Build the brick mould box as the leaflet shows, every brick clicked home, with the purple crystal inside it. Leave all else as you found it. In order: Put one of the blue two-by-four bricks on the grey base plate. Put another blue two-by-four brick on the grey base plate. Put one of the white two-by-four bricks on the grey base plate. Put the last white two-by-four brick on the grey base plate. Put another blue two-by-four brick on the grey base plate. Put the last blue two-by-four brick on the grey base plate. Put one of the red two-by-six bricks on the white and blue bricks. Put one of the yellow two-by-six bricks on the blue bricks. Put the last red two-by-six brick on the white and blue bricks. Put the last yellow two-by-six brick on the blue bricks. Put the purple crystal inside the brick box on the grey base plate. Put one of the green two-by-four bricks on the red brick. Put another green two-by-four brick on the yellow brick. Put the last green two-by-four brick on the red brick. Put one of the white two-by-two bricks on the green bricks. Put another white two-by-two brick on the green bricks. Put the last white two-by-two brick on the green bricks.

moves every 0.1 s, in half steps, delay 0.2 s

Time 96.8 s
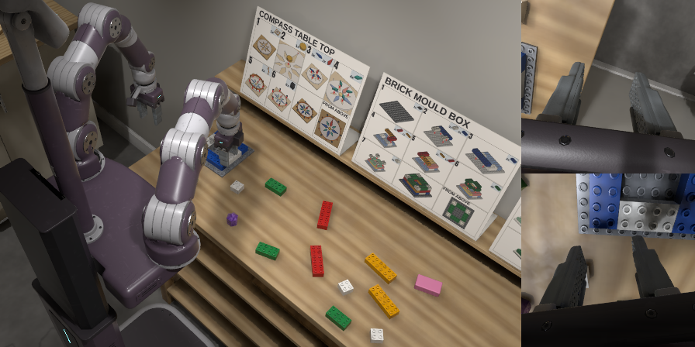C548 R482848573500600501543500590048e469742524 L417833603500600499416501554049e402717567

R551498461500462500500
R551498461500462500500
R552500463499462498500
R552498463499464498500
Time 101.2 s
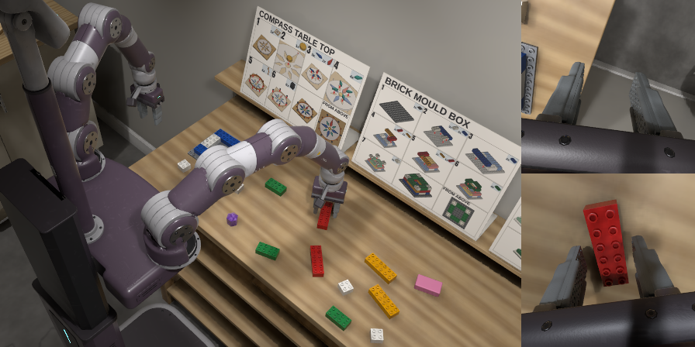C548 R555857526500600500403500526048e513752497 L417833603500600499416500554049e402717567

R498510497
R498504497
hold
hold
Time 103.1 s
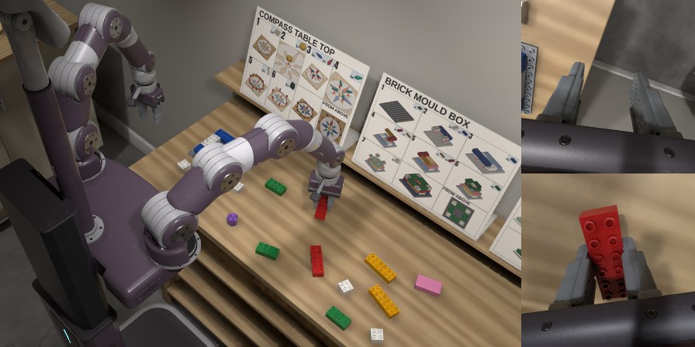C548 R550850530501600500405501530030e509745499 L417833603500600499416500554049e402717567

R426492564500518503500
R426492564501518502500
R427492566503518500500
R427492566501518502500
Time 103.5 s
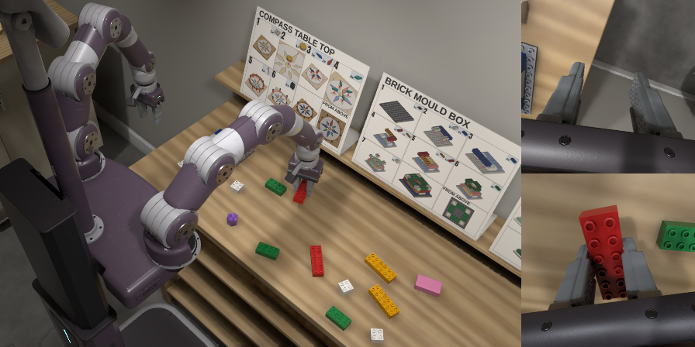C548 R534848544501600500410501543030e500742507 L417833603500600499416500554049e402717567

R427494566500518500500
R429498565500518500500
R430498563501516502500
R429498562501516502500
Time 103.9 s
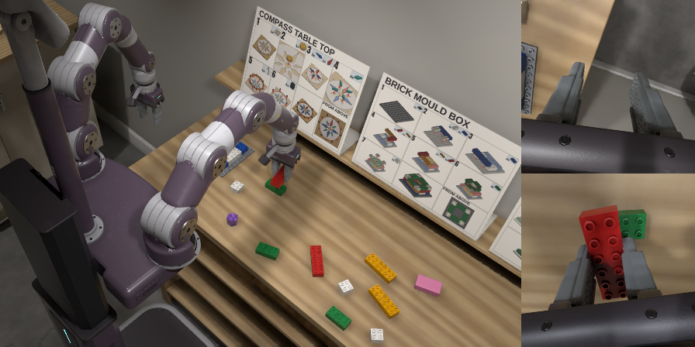C548 R520847556501600499416501554030e492742513 L417833603500600499416500554049e402717567

R428500560503518500500
R426498561503514500500
R427496563501510502500
R429494565
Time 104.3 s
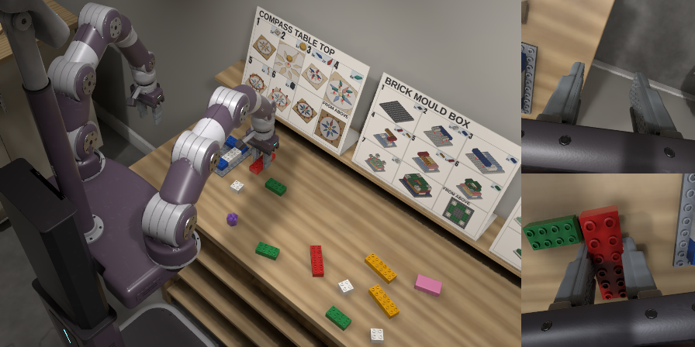C548 R503847572501600499424501565030e481746522 L417833603500600499416500554049e402717567

R430496563
R440502553
R452508539
R471516522
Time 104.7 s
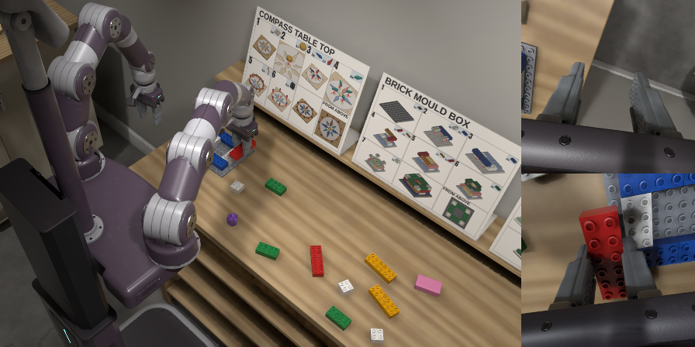C548 R489847584500600499425501566030e474751527 L417833603500600499416501554049e402717567

R488522507
R497516500
R500504497
hold
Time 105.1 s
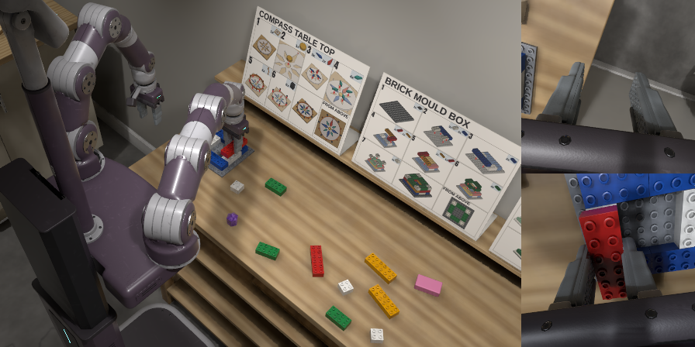C548 R484851588500600499425500566030e470758530 L417833603500600499416501554049e402717567

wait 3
R502498496
R501498494
R501498494
hold
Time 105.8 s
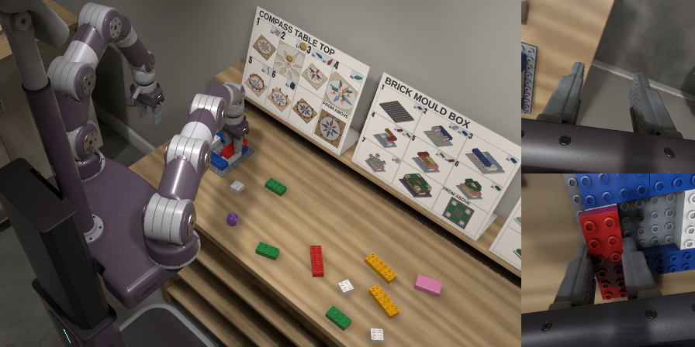C548 R484851588500600500425500566030e470759530 L417833603500600499416501554049e402717567

hold
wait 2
R500498500
R501498502
R501498502
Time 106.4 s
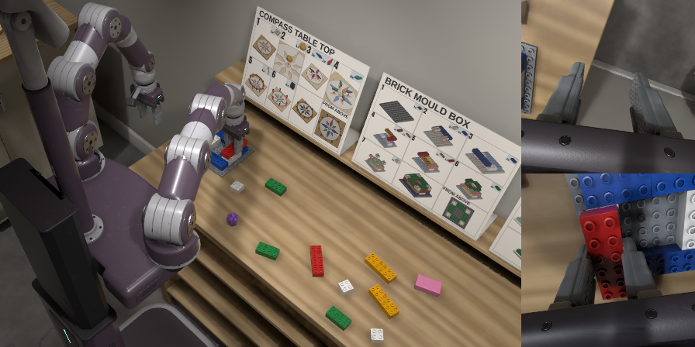C548 R484851588500600500425500566030e470758530 L417833603500600499416501554049e402717567

R500500500500500497500
R499504498
R499506496
R500504497
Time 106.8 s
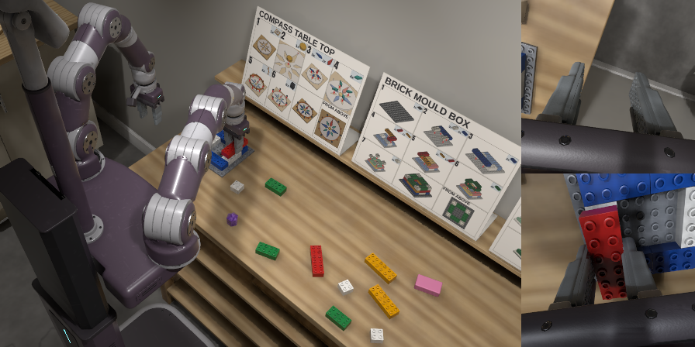C548 R484852589501600500425501566030e469760530 L417833603500600499416501554049e402717567

R500502497
hold
hold
hold
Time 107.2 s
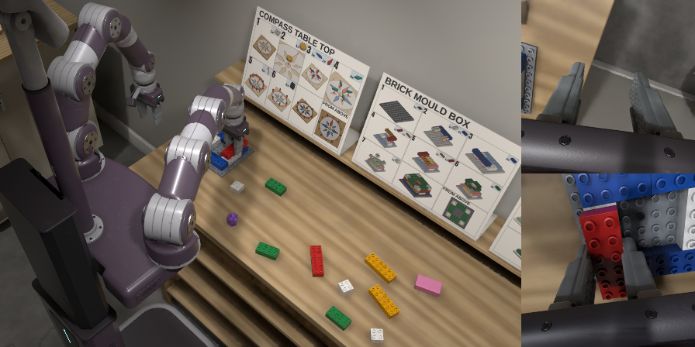C548 R484853589501600500425501566030e469761530 L417833603500600499416501554049e402717567

R499498496500502500500
R499500496
R500500497
R500500497
R500500497
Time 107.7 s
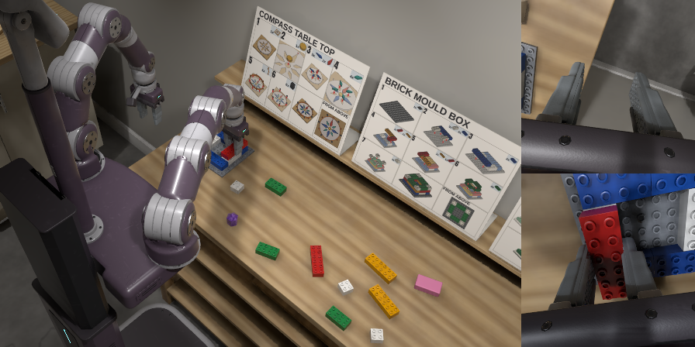C548 R484853589501600499426501567030e469761530 L417833603500600499416501554049e402717567

R499502496
R499502496
hold
R500500497
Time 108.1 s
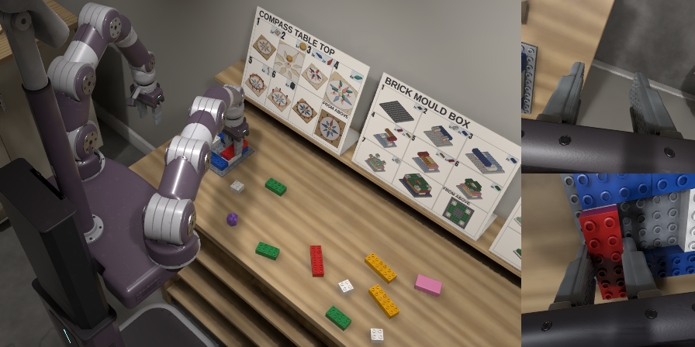C548 R484854589501600499426501567030e469761530 L417833603500600499416501554049e402717567

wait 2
R500504497
R500508497
R502514496
R502520496
R502524496
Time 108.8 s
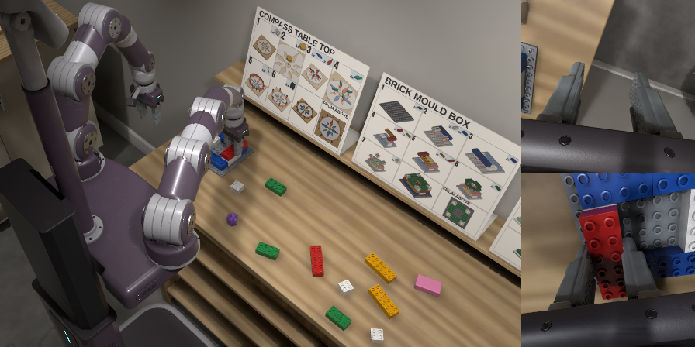C548 R484854589501600500426501567030e469762531 L417833603500600499416501554049e402717567

R502526496
R502528496
hold
hold
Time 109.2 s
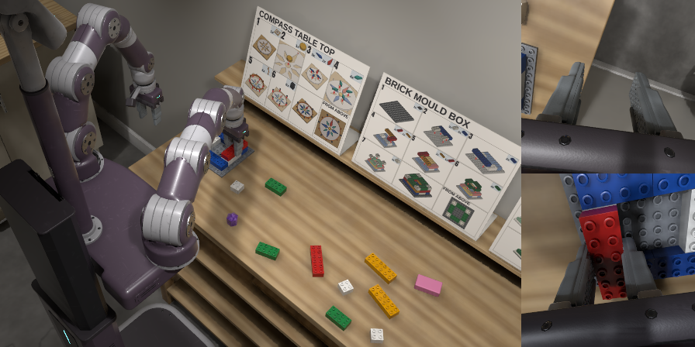C548 R484854589501600500426501567030e470763531 L417833602500600500416501554049e402718567

hold
R501526494498500501500
R501530494
R501532494497500502500
R501532494
R501532494
R501534494
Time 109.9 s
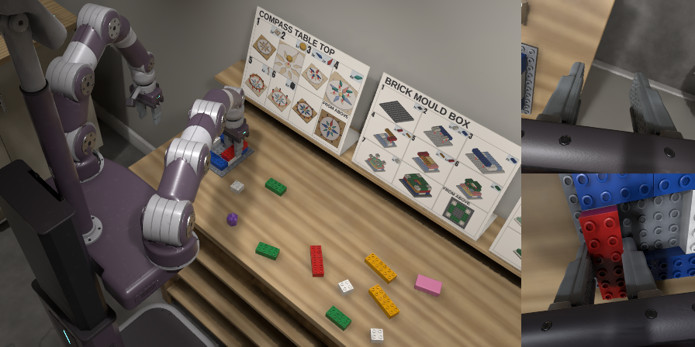C548 R484855589501600500426501567031e470764531 L417833602500600500416501554049e402718567

hold
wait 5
R502504499
R500506497
R499506496
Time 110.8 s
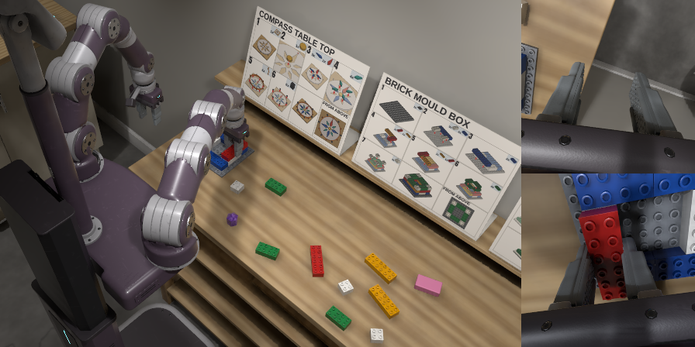C548 R484855589500600500426500567030e470764531 L417833602500600500416501554049e402718567

hold
hold
hold
R500498497500500500500
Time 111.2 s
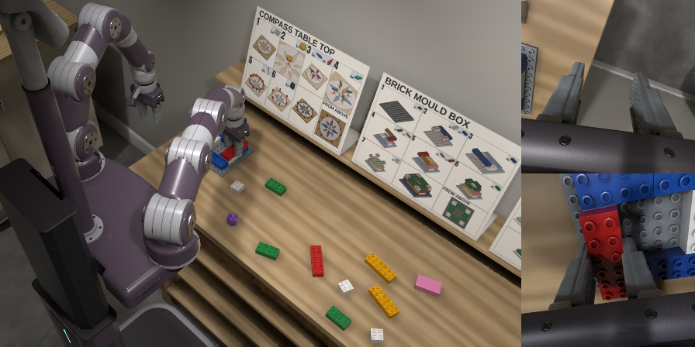C548 R484855589500600500425500567030e470763531 L417833603500600499416501554049e402718567

hold
hold
hold
R499498496500500500518
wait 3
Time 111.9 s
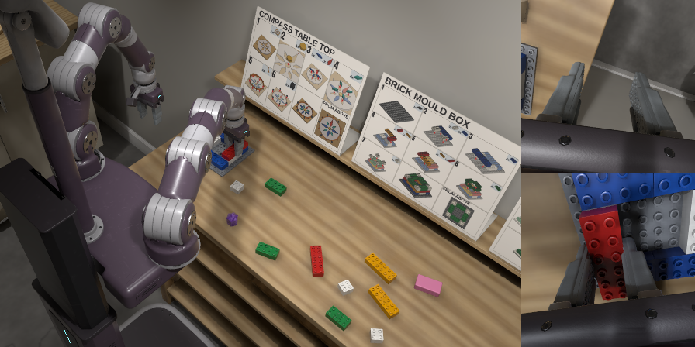C548 R484855589500600500425500567039e470763531 L417833603500600499416501554049e402717567

hold
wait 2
R499488496
R498476491498500501500
R507460482
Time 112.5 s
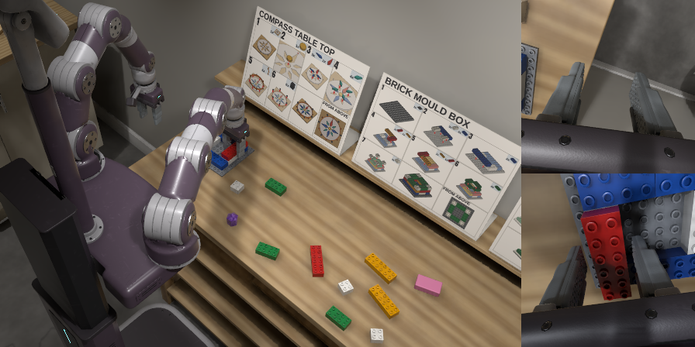C548 R484855589500600499425501567048e470763531 L417833603500600499416501554049e402717567

R518452474500502500500
R540460460500508500500
R562480445500516500500
R571494435500526500500
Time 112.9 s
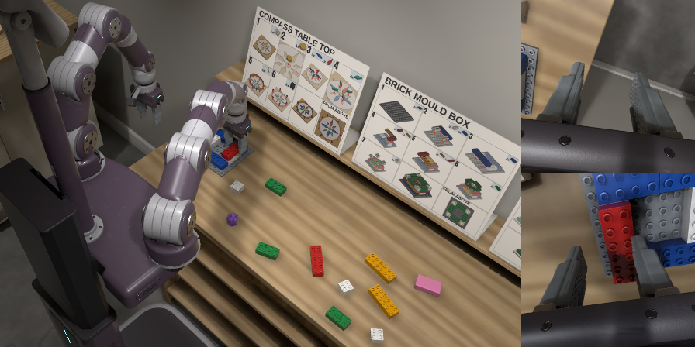C548 R489846584500600499427501568048e472752528 L417833603500600499416501554049e402717567

R572498433500532500500
R571496431499536498500
R569494432499538498500
R567496433500538500500
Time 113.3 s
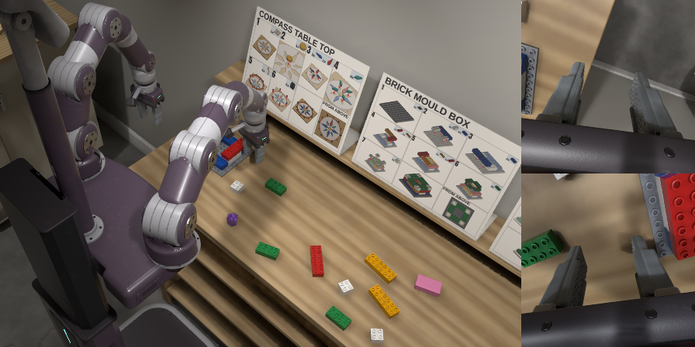C548 R504845571500600500444500583048e481745521 L417833603500600499416501554049e402717567

R567498433500536500500
R569500432499536498500
R571500431499536498500
R571498431500536497500
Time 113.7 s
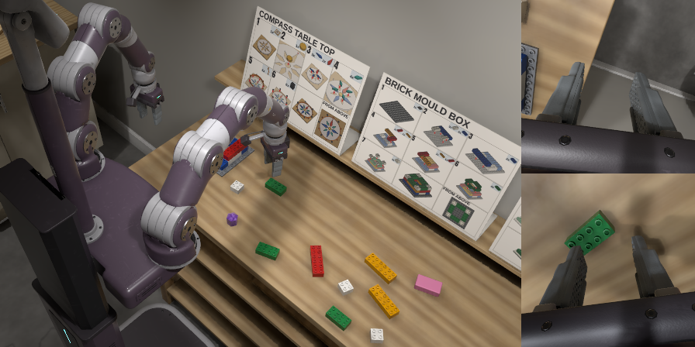C548 R517845559500600500465500594048e488742516 L417833603500600499416501554049e402717567

R571498431500538497500
R569498432500538500500
R567500433500536500500
R566500432499536498500
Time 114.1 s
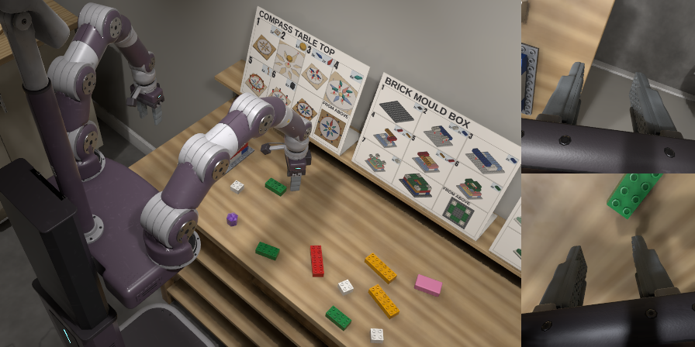C548 R532845545501600500493500600048e497740508 L417833603500600499416501554049e402717567

R564500429500536497500
R563500427500536497500
R563502427499536498500
R564502429499538498500
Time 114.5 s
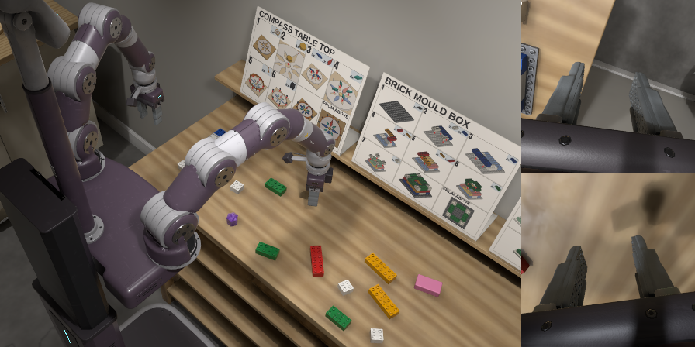C548 R547845530501600501520499598048e506740499 L417833603500600499416501554049e402717567

R562502430500538497500
R561500428500536497500
R556502425500536500500
R555504423500536500500
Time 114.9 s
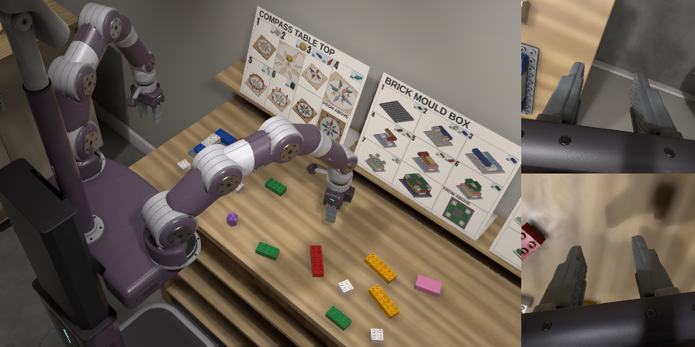C548 R561846515502600500546499589048e513743491 L417833603500600499416501554049e402717567

R552504423500536497500
R552504423500536497500
R553502422499536498500
R552502420499530498500
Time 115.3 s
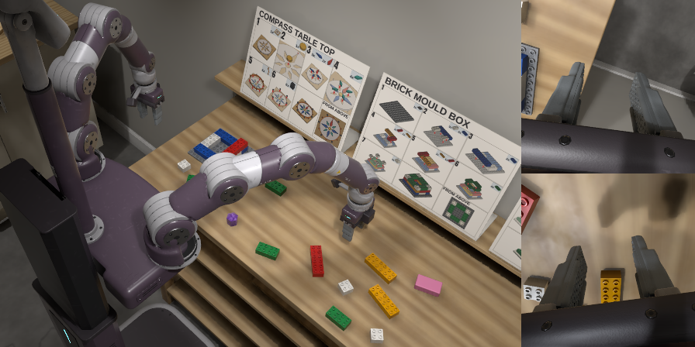C548 R575847497502600501571498571048e521748479 L417833603500600499416501554049e402717567

R551502421499520498500
R545506430
R536512445499502498500
R523520467
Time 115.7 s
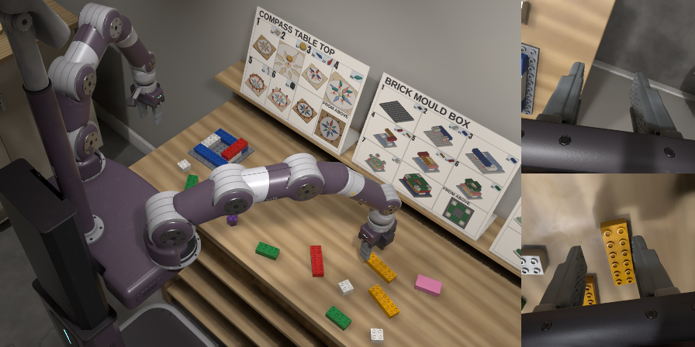C548 R586848481502600500581499559048e527755469 L417833603500600499416500554049e402717567

R513524487
R504518499
hold
R497498500
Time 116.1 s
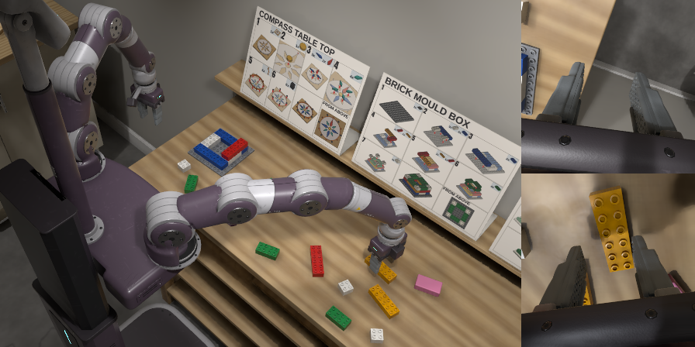C548 R590853477502600500581499558048e528762467 L417833603500600499416500554049e402717567

R497496500502500499500
hold
R497498500
hold
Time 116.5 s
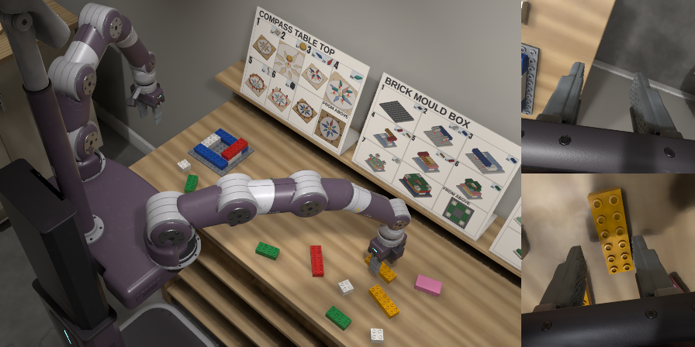C548 R590853477502600500581498558048e528762467 L417833603500600499416500554049e402717567

hold
hold
R495496504
hold
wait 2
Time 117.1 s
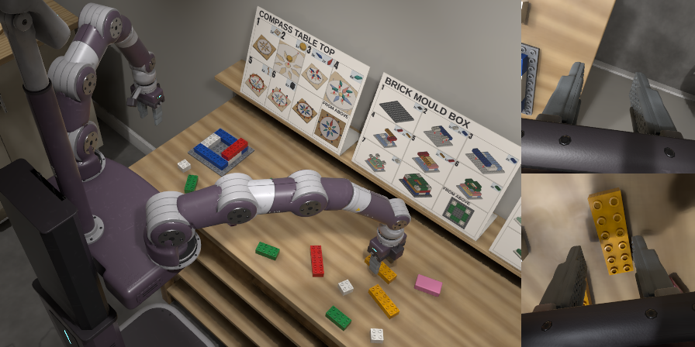C548 R590853477502600500581498559048e528762467 L417833603500600499416500554049e402717567

R498506501500500500503
R501516504500498500500
R502526506502496499500
R503532508503496500500
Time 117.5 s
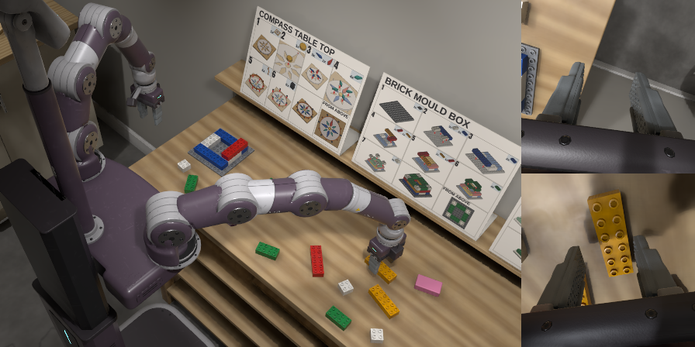C548 R590854478502600500581498559051e528763467 L417833603500600499416500554049e402717567

R502528506503496500500
R500520503
R498508501
hold
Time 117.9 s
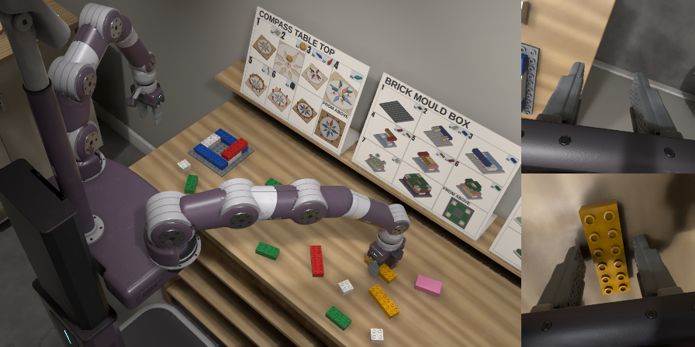C548 R591861479502600502579498561051e529770468 L417833603500600499416500554049e402717567

hold
hold
R497498500502500499460
R497498500502500499460
R497496500500500500460
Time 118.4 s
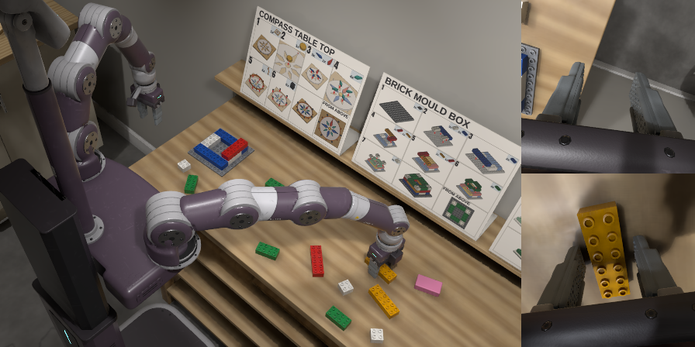C548 R591861479502600502579497561051e529772468 L417833603500600499416500554049e402717567

R497496500500500500490
R497498500500500500490
R497498500500500500490
hold
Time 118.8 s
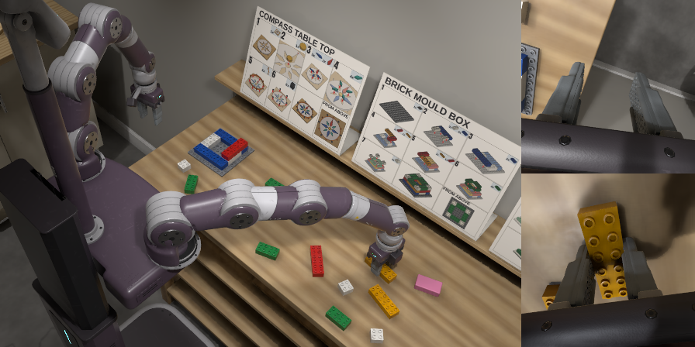C548 R591861479502600502579497561031e529771468 L417833603500600499416500554049e402717567

hold
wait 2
R494482499
R492462499
R482444503500498500500
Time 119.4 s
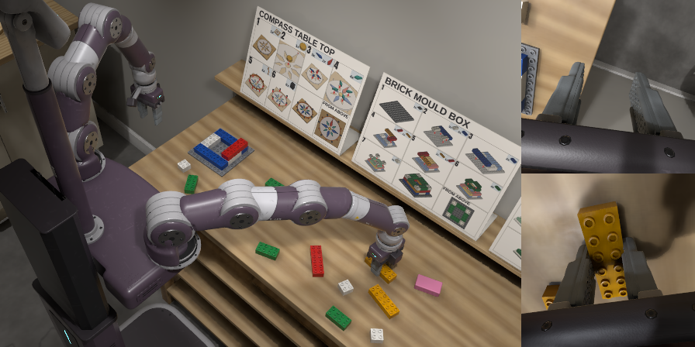C548 R591861479502600502579497561031e529771468 L417833603500600499416500554049e402717567

R474438512498496501500
R459448539498494501500
R449464564498494501500
R441476575500494503500
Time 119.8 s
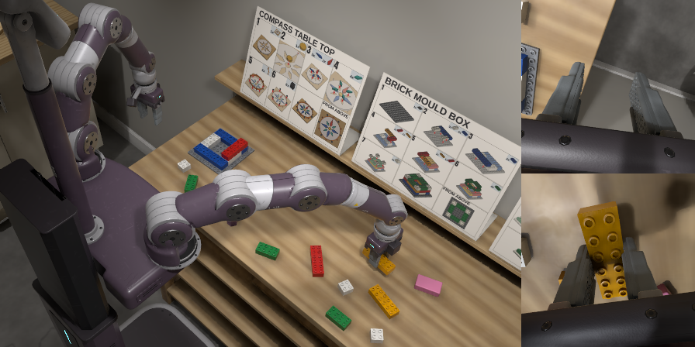C548 R587850481503600502578497563031e528759468 L417833603500600499416500554049e402717567

R440482576500494503500
R441484578500494503500
R441484581500492503500
R442484579500492503500
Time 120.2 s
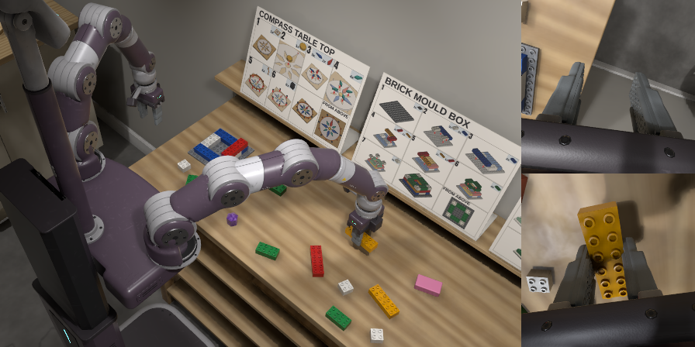C548 R575846497502600501575498566031e522748477 L417833603500600499416500554049e402717567

R444486578501494502500
R441486578501494502500
R437484576498494501500
R435486573498494501500
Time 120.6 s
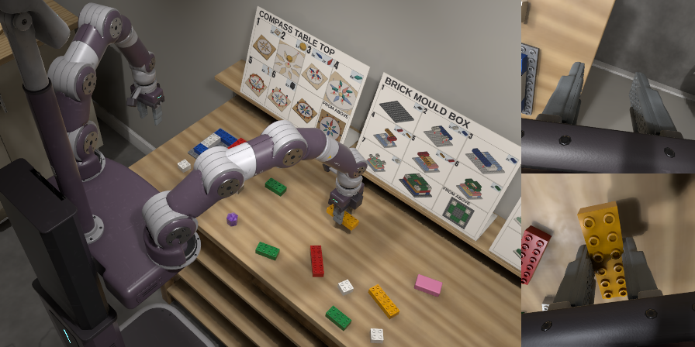C548 R563843514501600501572499570031e515742487 L417833603500600499416500554049e402717567

R433490571501494502500
R431494568501494502500
R429500565500494503500
R430502566
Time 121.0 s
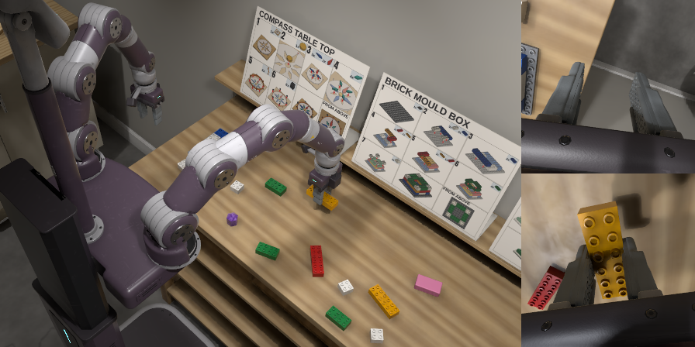C548 R547841531501600500568500573031e505738498 L417833603500600499416500554049e402717567

R431502565
R433502567
R432500569
R431498568
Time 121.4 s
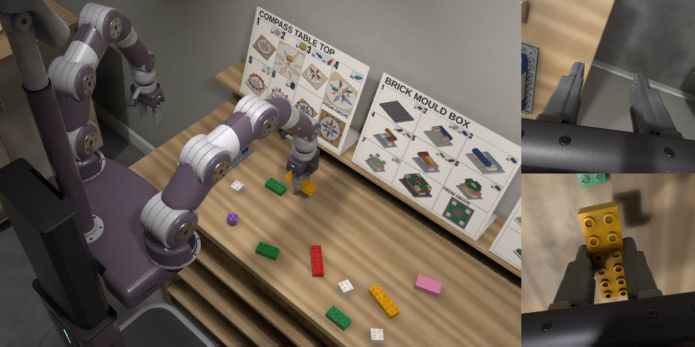C548 R534841544500600499567500574031e499738504 L417833603500600499416500554049e402717567

R431498565
R431500565
R434502565
R441500558
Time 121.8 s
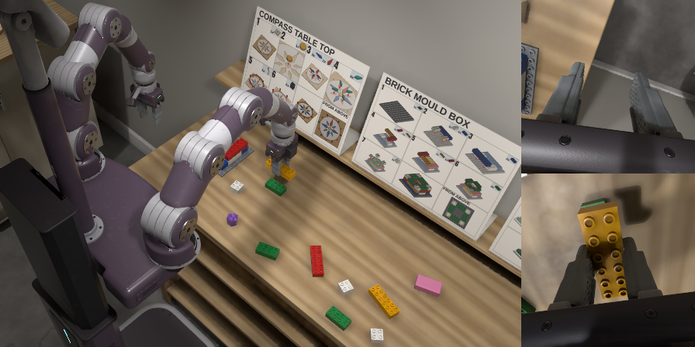C548 R519842558500600499567501574031e491739513 L417833603500600499416500554049e402717567

R451498548
R461496535
R473496523
R486498511
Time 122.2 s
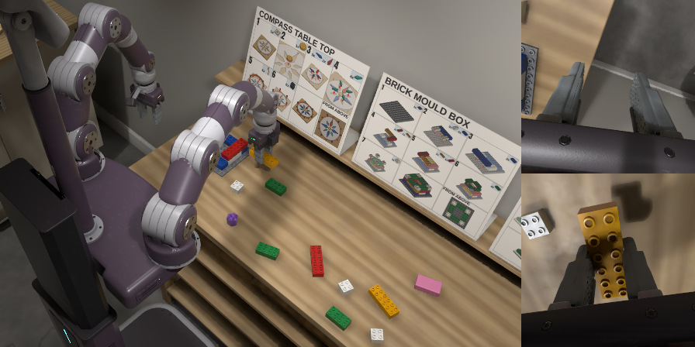C548 R507842570500600499567500574031e483743519 L417833603500600499416501554049e402717567

hold
hold
hold
hold
hold
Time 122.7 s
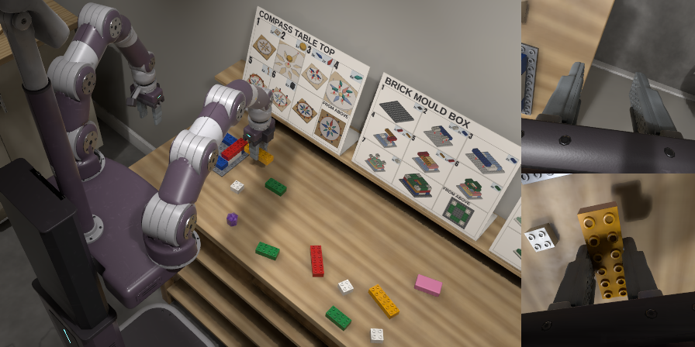C548 R504842573500600500567500574031e481744521 L417833603500600499416501554049e402717567

R501498494
hold
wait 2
B500504500
R500498497 B500514500
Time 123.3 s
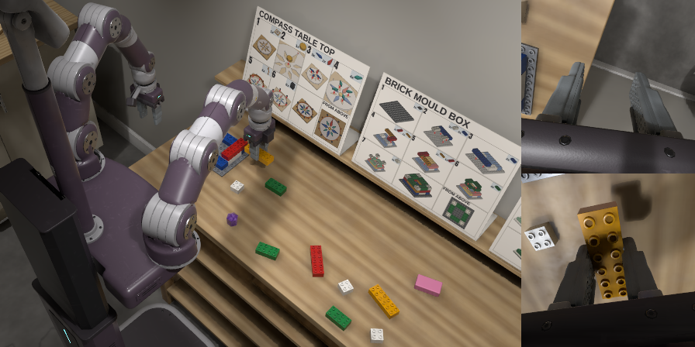C548 R504842572500600500567500574031e481744521 L417833603500600499416501554049e402717567

B500528500
B500542500
B501551500
B501556501
